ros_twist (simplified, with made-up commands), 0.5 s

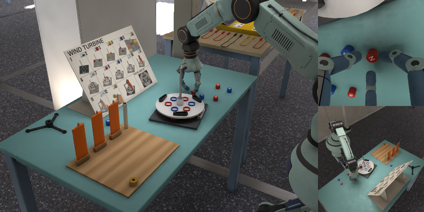R 530 -249 43, -11 -5 -99, 79 -60 -6, 34, tips 0 -25 147, 21 12 147, -22 13 146. Base. Camera -2 970 713, 44 -75 -50, -86 -50 0

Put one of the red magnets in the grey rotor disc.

twist: {linear: {x: 0.001, y: -0.002, z: -0.024}, angular: {x: 0.00, y: 0.00, z: 0.00}}
gripper: {position: 0.034}
thumb: {thumb_x: 0.000, thumb_y: 0.000, thumb_z: 0.000}
index: {index_x: 0.000, index_y: 0.000, index_z: 0.000}
middle: {middle_x: 0.000, middle_y: 0.000, middle_z: 0.000}
cmd_vel: {linear: {x: 0.000, y: 0.000}, angular: {z: 0.000}}
